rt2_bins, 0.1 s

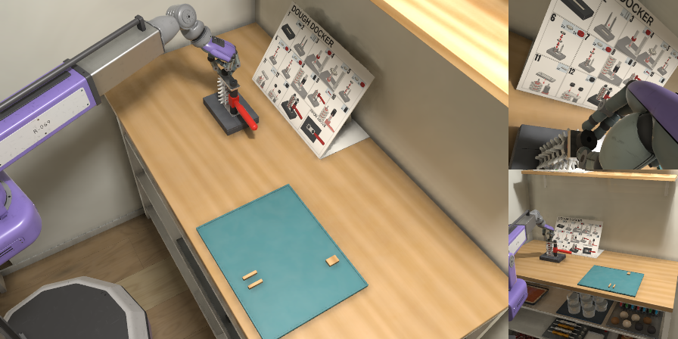R 823 -30 164, -1 0 -100, 74 -68 0, 17, tips 14 32 122, 24 64 123, 6 64 123, -8 28 64, -17 31 56. Base. Camera 27 -942 1172, 45 44 -78, 70 -71 0

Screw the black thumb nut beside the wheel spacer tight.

0 128 128 128 128 128 99 248 129 127 129 128 128 128 128 128 128 128 128 127 128 128 128 128 128 128
